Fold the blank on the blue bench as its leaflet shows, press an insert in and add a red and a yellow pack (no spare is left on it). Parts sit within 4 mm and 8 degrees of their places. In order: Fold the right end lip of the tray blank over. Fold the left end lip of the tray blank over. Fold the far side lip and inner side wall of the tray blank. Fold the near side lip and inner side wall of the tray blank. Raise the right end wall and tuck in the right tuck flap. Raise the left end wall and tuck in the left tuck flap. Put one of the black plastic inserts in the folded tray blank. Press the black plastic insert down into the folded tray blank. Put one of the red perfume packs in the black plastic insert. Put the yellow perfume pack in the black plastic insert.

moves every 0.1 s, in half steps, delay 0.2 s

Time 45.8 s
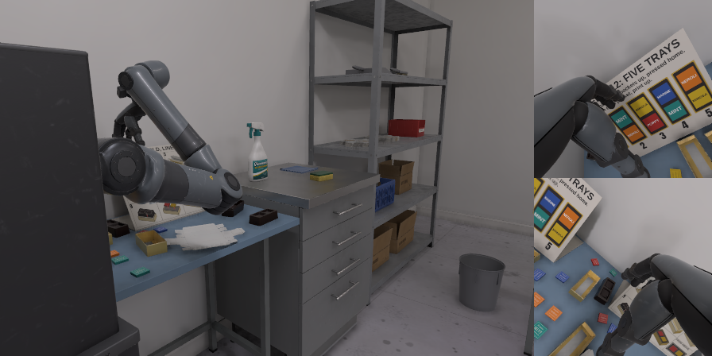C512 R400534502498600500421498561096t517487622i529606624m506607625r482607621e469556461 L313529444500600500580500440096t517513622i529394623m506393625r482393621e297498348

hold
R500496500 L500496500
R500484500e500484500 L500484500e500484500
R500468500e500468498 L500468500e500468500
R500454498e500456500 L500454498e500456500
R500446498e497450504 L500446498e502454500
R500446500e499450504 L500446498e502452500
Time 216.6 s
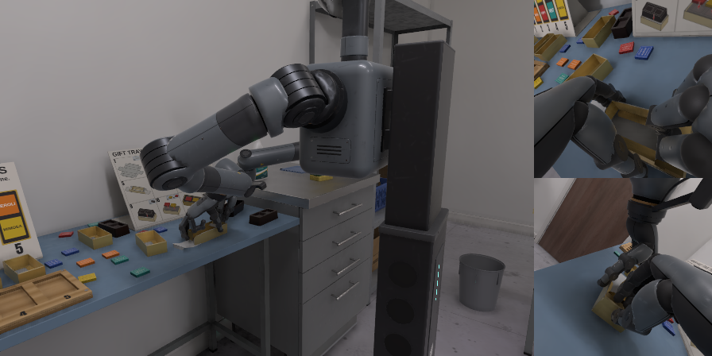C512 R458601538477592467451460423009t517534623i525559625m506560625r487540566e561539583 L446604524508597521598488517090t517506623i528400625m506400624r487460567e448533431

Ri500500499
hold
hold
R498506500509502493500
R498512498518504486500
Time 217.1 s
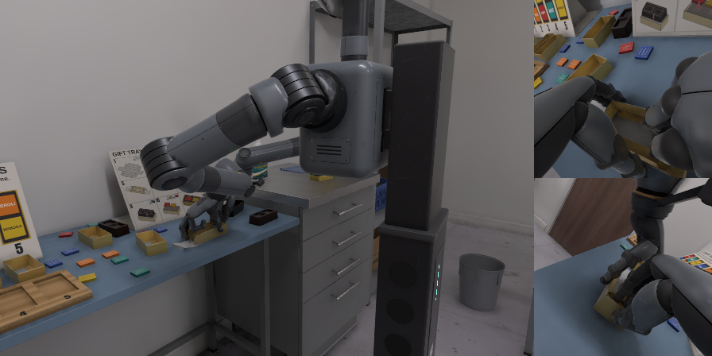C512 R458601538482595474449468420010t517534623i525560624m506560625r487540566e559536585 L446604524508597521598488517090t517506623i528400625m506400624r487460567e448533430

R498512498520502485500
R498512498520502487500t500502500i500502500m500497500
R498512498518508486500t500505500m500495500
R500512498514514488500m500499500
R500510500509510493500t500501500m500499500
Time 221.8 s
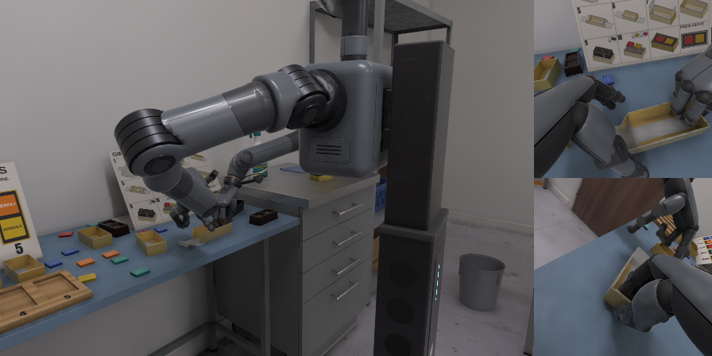C512 R463606540498600495446494416000t517541622i524556623m506554624r486543557e554528587 L444595514531587539583496444096t517511622i529396624m506395625r487460567e450519397

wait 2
Lm500501500
Lt500501500i500499500m500514500
Lm500540487
Lt500502500m500554465
Lm500543454
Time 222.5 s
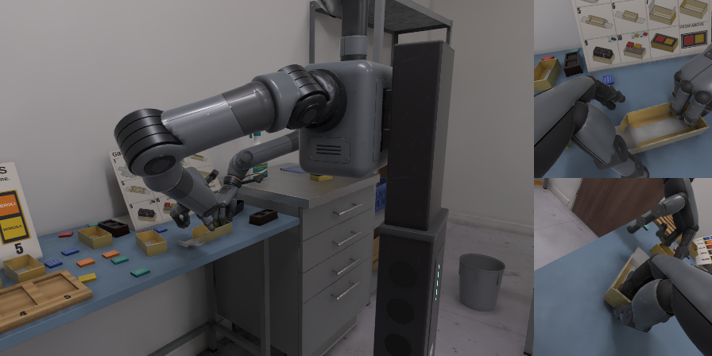C512 R463606540498600495446494416000t517541622i524556623m506554624r486543557e554528587 L444595515531587539583496444096t517511622i529396624m506399625r487460567e450519397

Ri500494498m500496499 Lm500520465
Li500498499
Lm500501494
Lm500500498
hold
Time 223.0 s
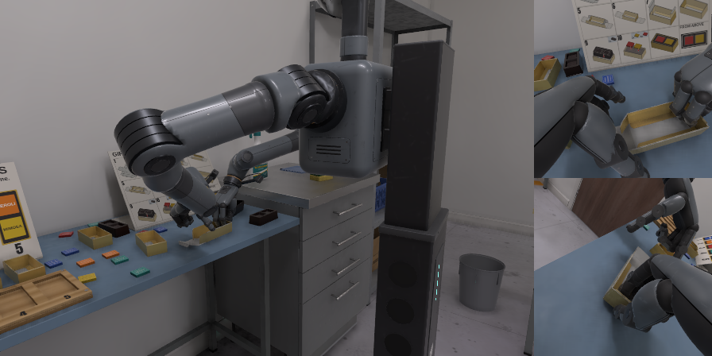C512 R463606540498600495446494416000t517540622i524556623m506554624r486543557e554528587 L444595515531587539583496444070t517513622i529397624m506456577r487460567e450519397

hold
hold
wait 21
R506500499500496500500 L504504499500506500500t500494502i500501500
R510500497500492500500 L508506497500510498500t500489503i500502501m500500499
R513500496500490500500 L510506497500510498500t500493502i500499500m500501500
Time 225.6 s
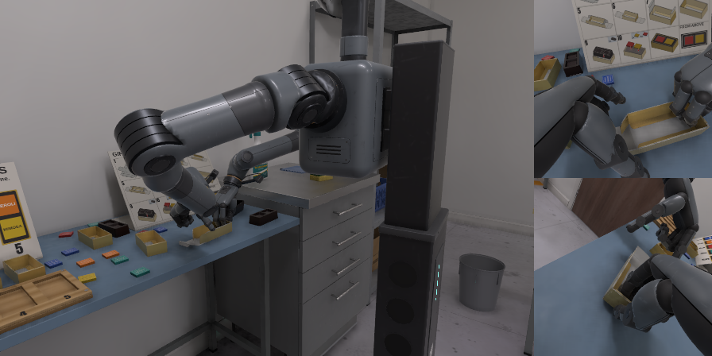C512 R463606540498600495446494416000t517540622i524556623m506554624r486543557e554528587 L444595515531587539583496444069t517513622i529399625m506456575r487460567e450519397

R511500495500490500500 L508506497500508498500t500494500i500501499m500500501
R508500497 L504504499500506500500i500502499m500500501
R504500499500498498500 L502502498i500502499
Li500499499
L500500500i500497498
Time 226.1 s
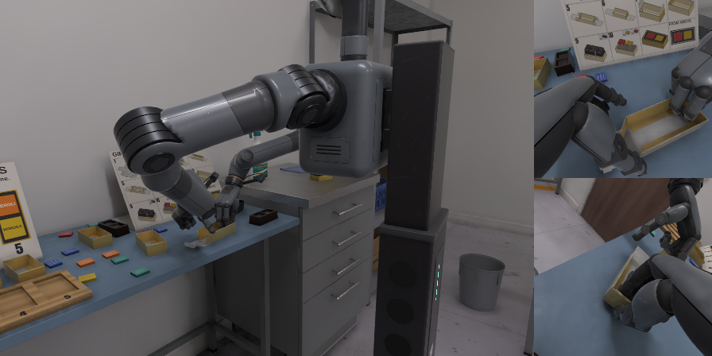C512 R466606539498600495452494412000t517540622i524556623m506554624r486543557e555528587 L447596514535586537578495438055t517502624i528405627m506456575r487460567e450518397

Li500495498
Lt500494501i500497499m500500499
Lt500488501i500503500m500500497r500500497
Lt501483501i500509501
Lt500505499i501492497m500500501r500500501
L500502500t500509499i501489497
